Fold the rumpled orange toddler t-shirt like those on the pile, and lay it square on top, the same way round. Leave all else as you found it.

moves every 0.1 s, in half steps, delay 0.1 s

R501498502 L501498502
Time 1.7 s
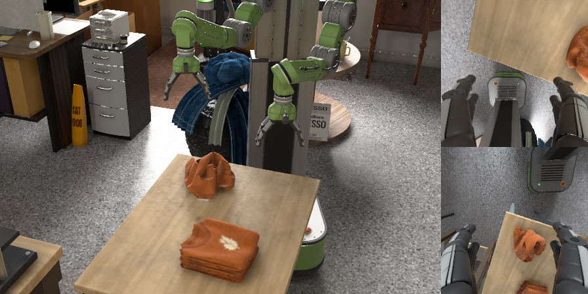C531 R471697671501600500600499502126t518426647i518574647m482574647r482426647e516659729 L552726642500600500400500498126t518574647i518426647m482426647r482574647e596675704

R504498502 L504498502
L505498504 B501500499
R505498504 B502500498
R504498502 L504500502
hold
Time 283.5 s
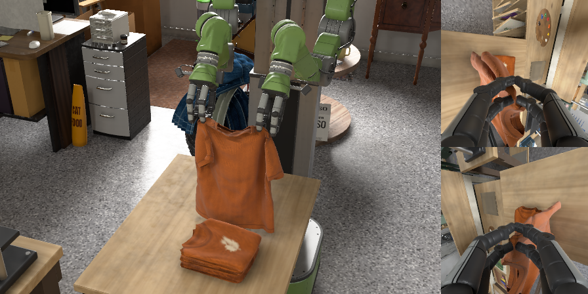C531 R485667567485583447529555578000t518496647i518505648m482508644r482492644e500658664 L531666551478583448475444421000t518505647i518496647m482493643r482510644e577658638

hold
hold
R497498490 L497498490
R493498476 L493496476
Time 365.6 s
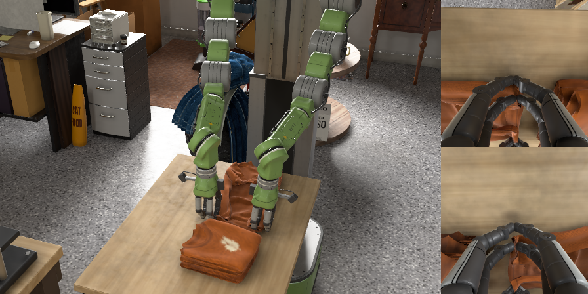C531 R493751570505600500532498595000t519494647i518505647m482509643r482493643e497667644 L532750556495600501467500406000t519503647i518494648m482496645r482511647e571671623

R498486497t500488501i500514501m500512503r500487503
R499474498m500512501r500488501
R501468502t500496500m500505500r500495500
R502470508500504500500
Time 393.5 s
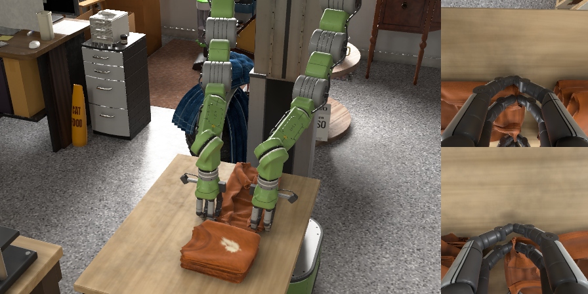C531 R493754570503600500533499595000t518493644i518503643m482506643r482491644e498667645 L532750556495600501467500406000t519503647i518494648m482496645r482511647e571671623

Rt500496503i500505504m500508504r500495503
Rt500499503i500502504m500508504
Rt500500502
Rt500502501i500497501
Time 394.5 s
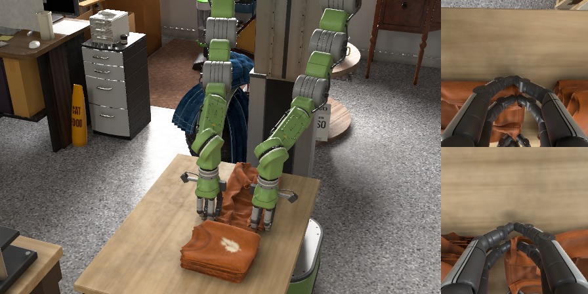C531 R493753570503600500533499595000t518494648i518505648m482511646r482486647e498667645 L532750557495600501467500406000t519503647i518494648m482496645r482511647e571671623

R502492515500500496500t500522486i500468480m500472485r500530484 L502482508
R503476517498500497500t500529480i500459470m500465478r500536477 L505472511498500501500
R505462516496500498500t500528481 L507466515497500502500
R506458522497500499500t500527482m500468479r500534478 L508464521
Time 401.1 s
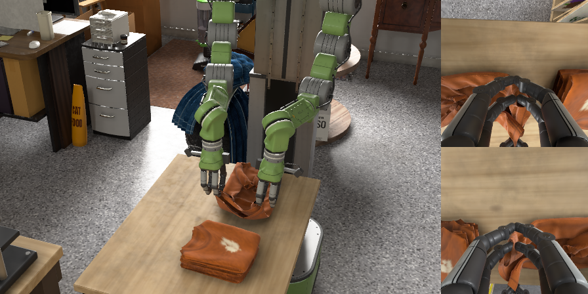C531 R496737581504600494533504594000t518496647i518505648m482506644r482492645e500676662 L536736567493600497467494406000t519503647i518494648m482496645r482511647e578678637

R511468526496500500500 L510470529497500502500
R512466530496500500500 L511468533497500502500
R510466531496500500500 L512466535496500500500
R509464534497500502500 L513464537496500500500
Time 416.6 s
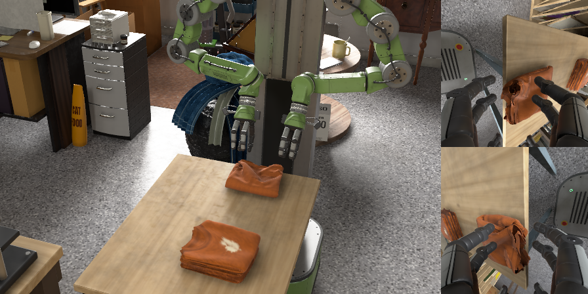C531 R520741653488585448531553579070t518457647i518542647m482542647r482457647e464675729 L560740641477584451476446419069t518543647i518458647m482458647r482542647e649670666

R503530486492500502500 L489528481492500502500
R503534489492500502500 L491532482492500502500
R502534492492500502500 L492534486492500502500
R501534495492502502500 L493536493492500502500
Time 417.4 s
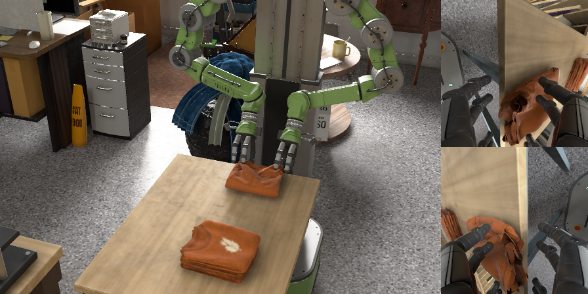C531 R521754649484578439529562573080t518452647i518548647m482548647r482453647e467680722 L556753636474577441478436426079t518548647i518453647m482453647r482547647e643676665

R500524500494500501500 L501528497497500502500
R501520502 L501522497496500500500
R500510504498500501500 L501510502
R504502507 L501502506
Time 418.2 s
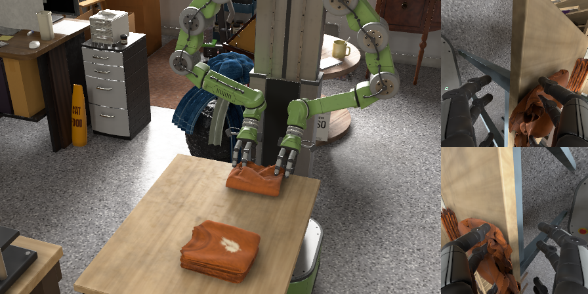C531 R522760651483575436528566569080t518452647i518548647m482548647r482452647e467681716 L557759638473574438479433429079t518548647i518453647m482453647r482549646e639678658

R508500525 L508500528
R507498524 L507500526
R507498519 L505500520
R504500514 L505500516
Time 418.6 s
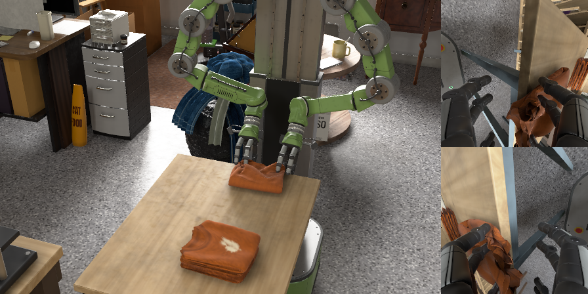C531 R523760656483575436528566569080t518452647i518548647m482548647r482452647e465681710 L559759643473574438479433429079t518548647i518453647m482453647r482549646e635678648

hold
hold
Lr500498500
hold
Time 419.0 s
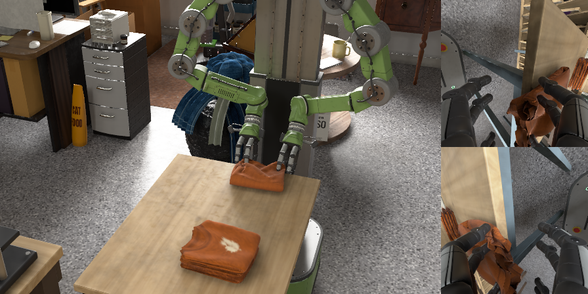C531 R524760658483575436528566570080t518452647i518548647m482548647r482452647e465681708 L560759645473574438479433429079t518548647i518453647m482453647r482549646e633678646

hold
hold
R498496497t500506500i500495500m500495500r500505500 L500496496t500496500i500505500m500504500r500494500
R498492492t500508500i500492500m500493500r500508500 L499492494t500493500i500508500m500507500r500492500
R497492490t500502500i500499500m500499500r500501500 L499490491t500498500i500501500m500501500r500499500
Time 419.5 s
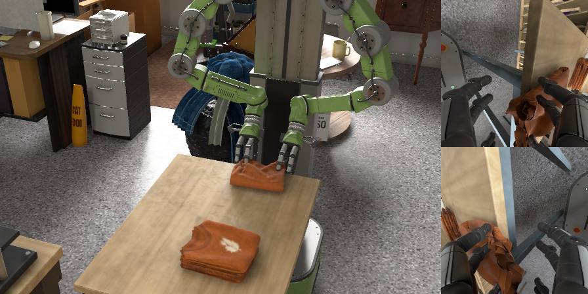C531 R524759657483575436528566570074t518455647i518545647m482545647r482454647e465681708 L559759645474574438479433429074t518545647i518455647m482454647r482546646e633678646

R495492491t500511499i500483498m500484498r500517498 L499490491t500494499i500510499m500510499r500489499
R496492493t500522496i500468493m500468493r500532493 L499490491t500498500i500502500m500502500r500498500
R496490493t500531492i500458487m500457487r500543487 L498490492t500493500i500507500m500507500r500493500
R496488493t500529491i500464486m500464486r500536486 L497490490t500490500i500510500m500509500r500491500
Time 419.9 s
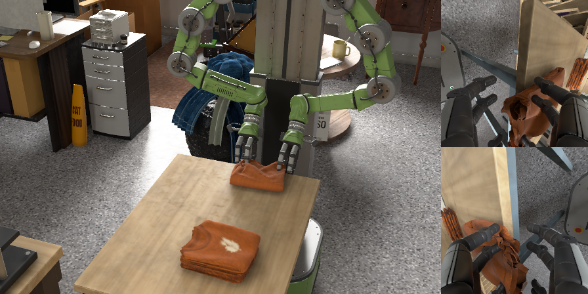C531 R523757655483575436528566570031t518474644i518521643m482522643r482477643e464681711 L559757643474574438479433429062t518540646i518461646m482461647r482540646e636677649

R496488493t500522493i500476490m500475490r500528489 L497490490t500488500i500512500m500512500r500488500
R498488492t500514496i500486496m500480493r500524491 L497488490t500488500i500512500m500512500r500488500
R497488490t500514495i500486495r500524490 L498486492t500488500i500512500m500512500r500489500
R494490490t500516493i500483492m500477489r500527487 L498486492t500488500i500512500m500512500r500489500
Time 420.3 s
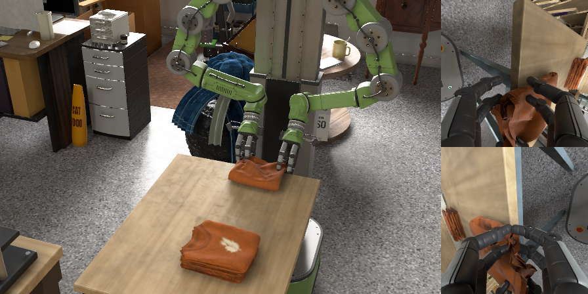C531 R522755654483575436528566570000t518490642i518502638m482508641r482489642e464680714 L559754641474574438479433429035t518525646i518474646m482473647r482527646e639676652

R494490490t500518492i500481491m500475487r500528485 L497486490t500495500i500505500m500505500r500496500
R496488493t500519491i500481490m500474486r500529484 L497486490t500495500i500505500m500506500r500496500
R497488495t500519490i500480488m500473485r500530483 L497488495t500495500i500505500m500506500r500495500
R498492497t500518490i500479487m500472484r500531482
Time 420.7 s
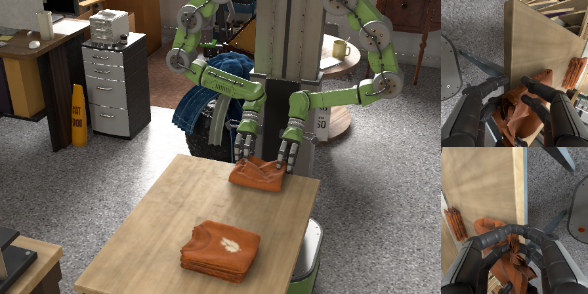C531 R521752652483575436528566570000t519493643i518501640m482508642r482490643e464679717 L558752639474574438479433429017t518516646i518483647m482482647r482520646e641675655

L500498500t500495500i500505500m500506499r500495500
R500500500t500518490 Lt500495500i500505500m500506499r500495500
Rm500471484 Lt500495500i500505500m500506500r500495500
Rt500519489r500532481 Lt500495500i500505500m500505500r500494500
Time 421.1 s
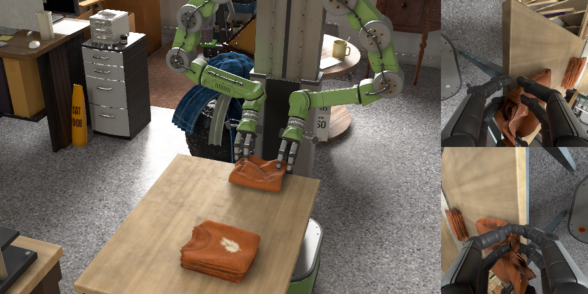C531 R521752651483575436528566570000t519492644i518501640m482508642r482490644e464679717 L558751639473574438479433429004t518509646i518489647m482488647r482515647e642675656

Rt500520489i500478487m500471483 Lt500495500i500505500m500506500r500494500
Rt500497502i500508506m500507503r500496502 Lt500495500i500505500m500507499r500493499
Rt500499503i500506506m500507504 Lt500495500i500506500m500508499r500492499
Rt500501502i500505505 Lt500495499i500507499m500509498r500491498
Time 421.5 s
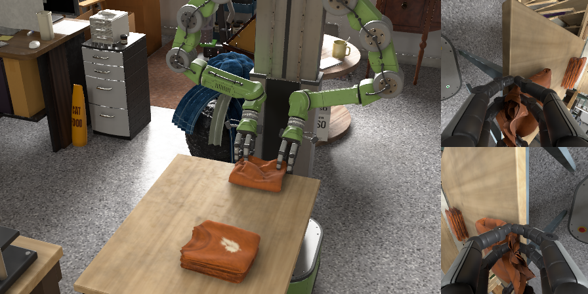C531 R521752651483575436528566570000t519490645i518503643m482509644r482488645e464679717 L558751639473574438479433429000t518505647i518492648m482490648r482513648e642675655

Rt500503501i500500502 Lt500494497i500509496m500510496r500489496
Rt500505500i500496501m500501500 Lt500485493i500521489m500522489r500477489
Rt500506500i500495500 Lt500477486i500533479m500534479r500465479
Rt500506500i500494500 Lt500471481i500540471m500541471r500458471
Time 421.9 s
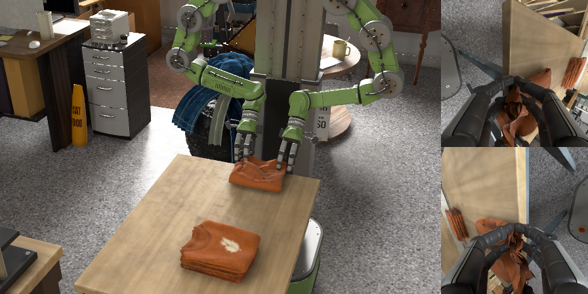C531 R521752651483575436528566570000t519493647i518506647m482514647r482486646e464679717 L558751639473574438479433429000t518504647i518493648m482492648r482512649e642675655

Rt500505498i500494497m500497499r500502499
Rt500515492i500478488m500481492r500518493 Lt500473482r500458472
Rt500525485i500465477m500468483r500531484
Rt500529481i500460471m500466478r500533479
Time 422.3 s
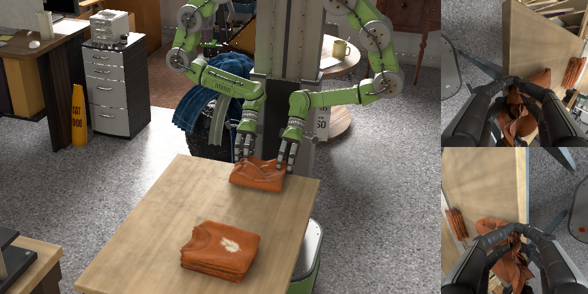C531 R521752651483575436528566570000t519495647i518505648m482509645r482490645e464679717 L558751639473574438479433429000t518502647i518493648m482493648r482512648e642675655

Rt500528482m500467479r500532480
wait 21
R499488498502500499500 L501486497502500499500
R498474497503500498500 L500472496
R497464495503500498500 L500464496504500500500
R496460493506500499500 L499462494506500499500
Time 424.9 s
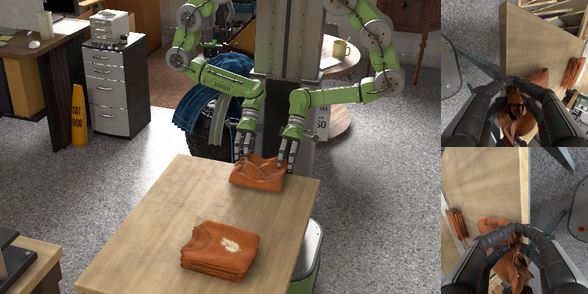C531 R521749651483576437528565571000t519496647i518505647m482509645r482491644e463678719 L558748638474575439479434428000t518502647i518493648m482493648r482512648e643674657

R495458489508500498500 L497460490508500498500
R495458484510500497500 L496458486510500497500
R494456483514500496500 L492458484513500494500
R492452479516500495500 L489456478516500495500
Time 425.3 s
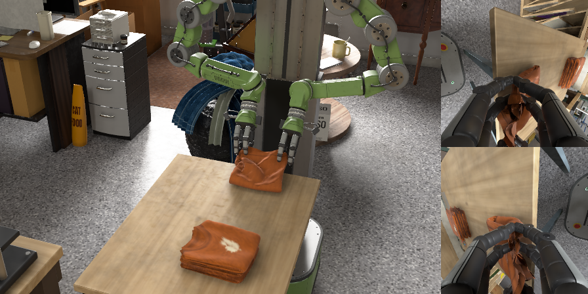C531 R520741649485580441530560574000t519496647i518505647m482509645r482491644e465677726 L557740637475579443478439424000t518502647i518493648m482493648r482512648e647672667

R489452474517500494500 L486456473517502494500e468514597
R487454471517498494500 L486456469517502494500e449520585
R486456466519498493500 L487454463519502493500e428526567
R486456462519498493500e581518486 L488454461521502492500
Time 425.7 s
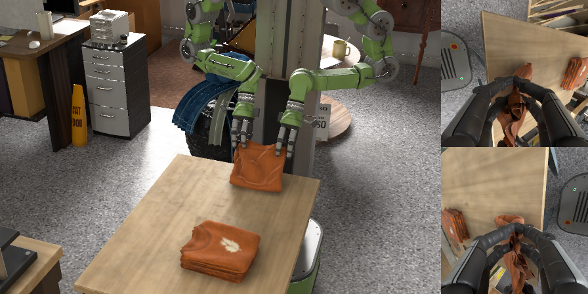C531 R518731644489587452531549581000t519496647i518505647m482509645r482492644e478677735 L555732632478586454475449418000t518502647i518493648m482493648r482512648e641674686

R485458460520498495500 L487456459521502492500
R487458459522498494500 L487456459521502492500
R485458460522500494500 L486456457521500492500
R484460458520500495500 L486458457521500492500
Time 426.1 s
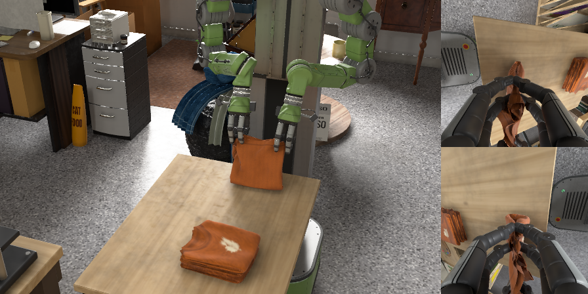C531 R515723637494593465532535588000t519496647i518505647m482509645r482492644e493681729 L553722624482593467471463411000t518502647i518493648m482493648r482511648e622680691

R484460458520498495500r500531481 L485456456521502492500
R486458457519498493500 L485456456519502493500
R487460459519498493500 L485458456516502492500
R488462461517500494500 L484460458516500492500
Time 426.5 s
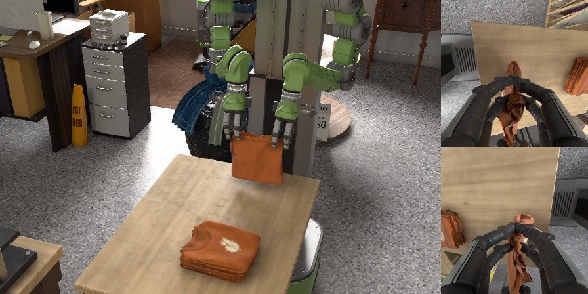C531 R512714628499598479533520592000t519496647i518505647m482509645r482492644e501681713 L550713615486597482469478407000t518502647i518493648m482492648r482511648e605681680

R488466461516500495500m500466478 L485464460515500493500
R488468461512498497500 L486466462513502494500
R486472462512498497500 L485468464511502495500
R487474463510500497500 L485470464510500497500
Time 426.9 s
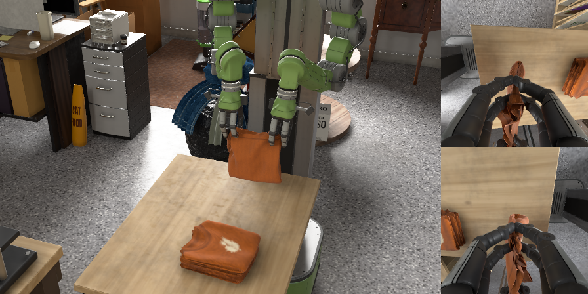C531 R510707620503599490533508594000t519496647i518505647m482510645r482492644e503675697 L546706606491599492467490406000t518502647i518493648m482492648r482511648e594676667

R490476464508500498500 L487474468508500498500
R491478466506500499500 L490478471508500498500
R493480469506500499500 L492482475506500499500
R494484475503500498500 L492486479504500500500
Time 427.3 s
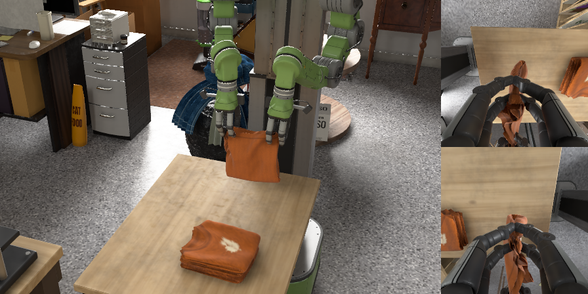C531 R507702612505600497533501594000t519496647i518505647m482510645r482492644e503668685 L544701599494600499467497406000t518502647i518493648m482492648r482511647e588668658

R496490486502500499500 L495492489502500499500
Re500466500 Le502466503
hold
hold
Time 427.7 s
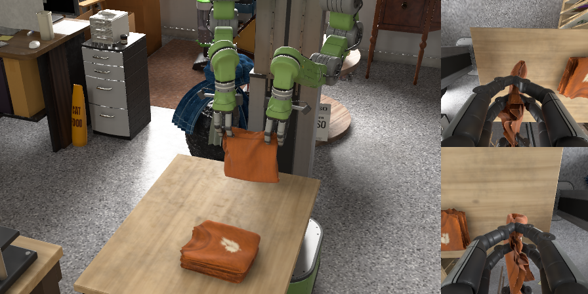C531 R506700608506600500533498594000t519496647i518505647m482510645r482493644e503665681 L543699596494600502467500406000t518502647i518493648m482492648r482511647e586663655

R502498503
hold
hold
L501498502
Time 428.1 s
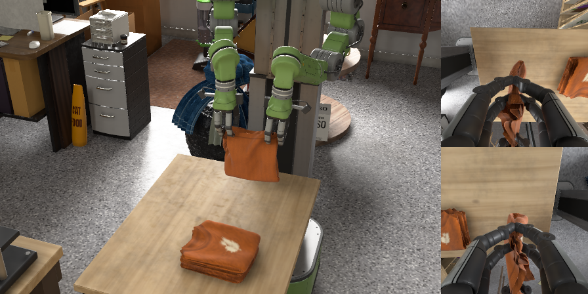C531 R506700608506600499533499594000t519496647i518505647m482510645r482493644e503665681 L543699596494600501467499406000t518502647i518493648m482492648r482511647e587662656

hold
hold
hold
hold
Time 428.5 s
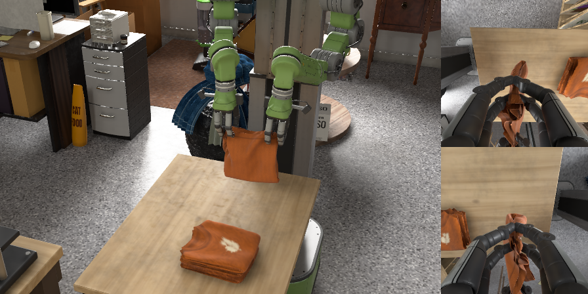C531 R506700608506600499533499594000t519496647i518505647m482510645r482493644e503665681 L543699596494600501467499406000t518502647i518493648m482492648r482511647e587661656

hold
hold
hold
hold
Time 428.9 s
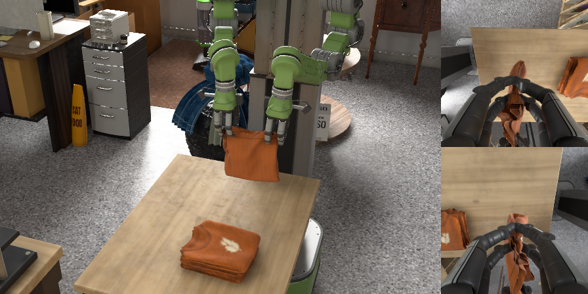C531 R506700608506600499533499594000t519496647i518505647m482510645r482493644e503665681 L543699596494600501467499406000t518502647i518493648m482492648r482511647e587661656

hold
hold
hold
hold
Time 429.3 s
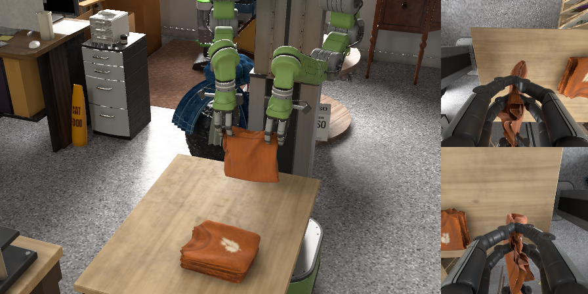C531 R506700608506600499533499594000t519496647i518505647m482510645r482493644e503665681 L543699596494600501467499406000t518502647i518493648m482492648r482511647e587661656

hold
hold
hold
hold
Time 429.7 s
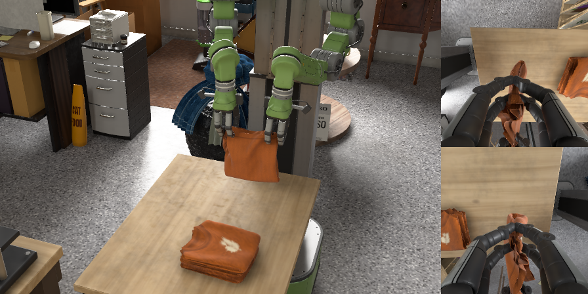C531 R506700608506600499533499594000t519496647i518505647m482510645r482493644e503665681 L543699596494600501467499406000t518502647i518493648m482492648r482511647e587661656

hold
hold
hold
hold
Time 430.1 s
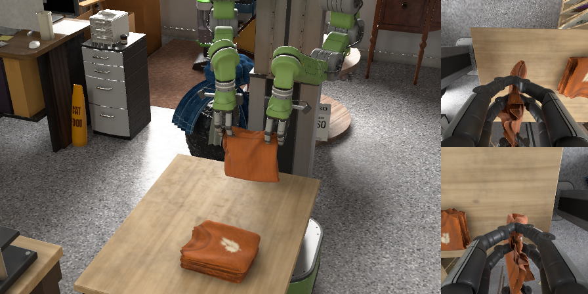C531 R506700608506600499533499594000t519496647i518505647m482510645r482493644e503665681 L543699596494600501467499406000t518502647i518493648m482492648r482511647e587661656

hold
hold
hold
hold
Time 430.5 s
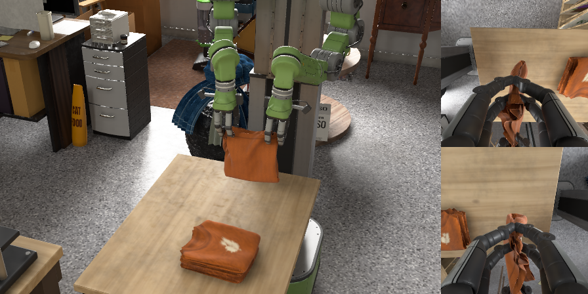C531 R506700608506600499533499594000t519496647i518505647m482510645r482493644e503665681 L543699596494600501467499406000t518502647i518493648m482492648r482511647e587661656

hold
hold
hold
hold
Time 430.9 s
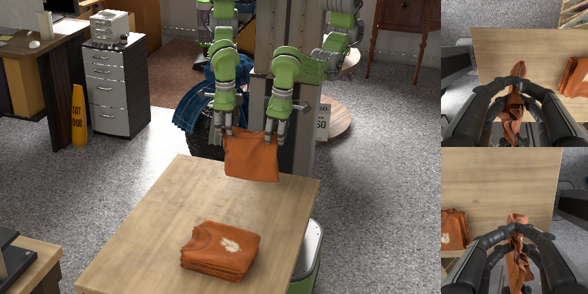C531 R506700608506600499533499594000t519496647i518505647m482510645r482493644e503665681 L543699596494600501467499406000t518502647i518493648m482492648r482511647e587661656

hold
hold
hold
hold
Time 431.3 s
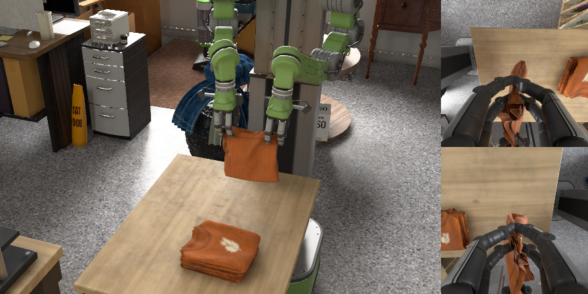C531 R506700608506600499533499594000t519496647i518505647m482510645r482493644e503665681 L543699596494600501467499406000t518502647i518493648m482492648r482511647e587661656

hold
hold
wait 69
B500501499
B500503498
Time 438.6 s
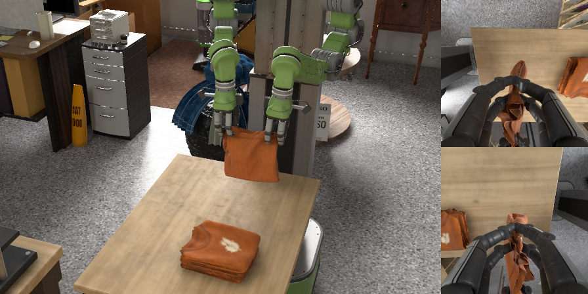C531 R506700608506600499533499594000t519496647i518505647m482510646r482493644e503665681 L543699596494600501467499406000t518502647i518493648m482492648r482511647e587661656

B499505496
B499506495
B499508495
B499509494
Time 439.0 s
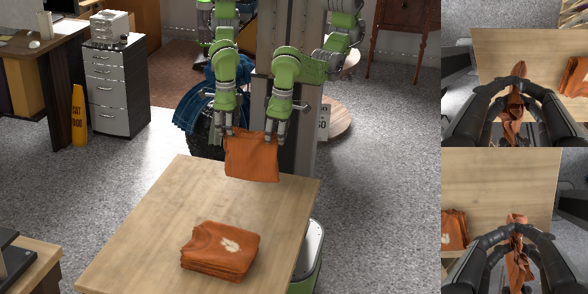C531 R507700608506600499533499594000t519496647i518505647m482510646r482493644e504665681 L543699596494600502466500406000t518502647i518493648m482492648r482511647e588661655

B499509493
B499509493
B499510493
B499511492
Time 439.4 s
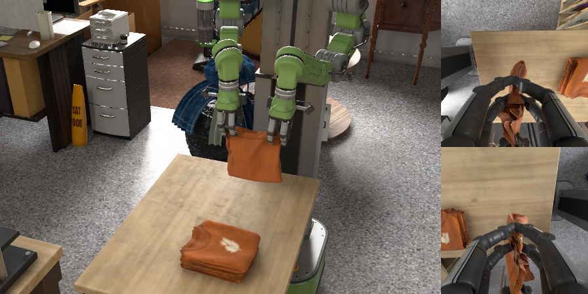C531 R509700609506600499535499594000t519496647i518505647m482510646r482493644e508665681 L545699595494600502464499407000t518502647i518493648m482492648r482511647e591661654

B499511492
B499511492
R501498502 B499510493
B499509493
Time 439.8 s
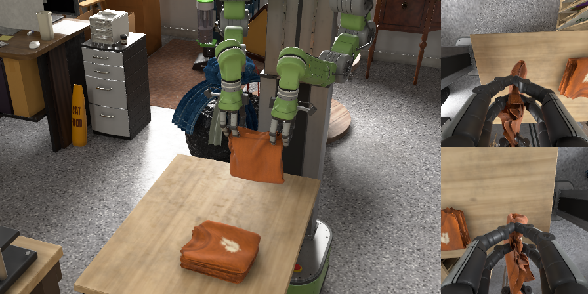C531 R511700609506600499538499593000t519496647i518505647m482510646r482493644e512665681 L547699594494600502462499407000t518502647i518493648m482492648r482511647e594661652

B499508494
B499507495
B500506496
B500504497
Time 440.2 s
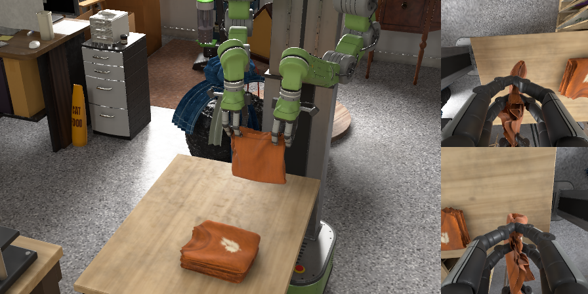C531 R513700609506600499539499592000t519496647i518505647m482510646r482493644e515665681 L548699594494600502461499408000t518502647i518493648m482492648r482511647e596661651

B500503498
hold
B500501499
B500502499
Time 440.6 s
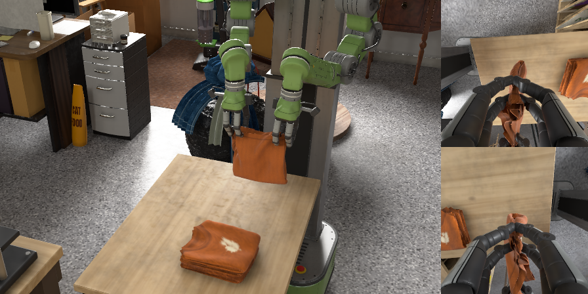C531 R514700608506600499540499592000t519496647i518505647m482510646r482493644e516665681 L549699593494600502460499408000t518502647i518493648m482492648r482511647e597661650

B499503497
B499505496
B499506495
B499508494
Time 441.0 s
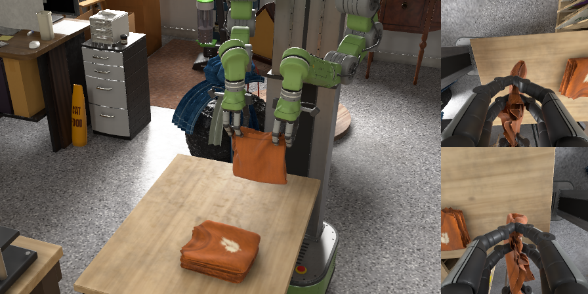C531 R514700609506600499540499591000t519496647i518505647m482510646r482493644e517665681 L549699593495600502459500409000t518502647i518493648m482492648r482511647e598661650

B499509494
B499510493
B499510493
B499510492
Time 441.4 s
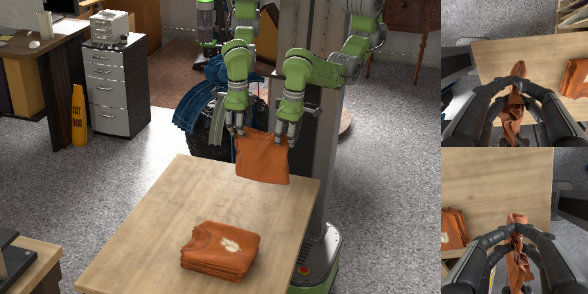C531 R516700608506600499542499591000t519496647i518505647m482510646r482493644e520665681 L551699593494600502458499409000t518502647i518493648m482492648r482511647e601661648

B499510492
B499510492
B499510492
B499510493
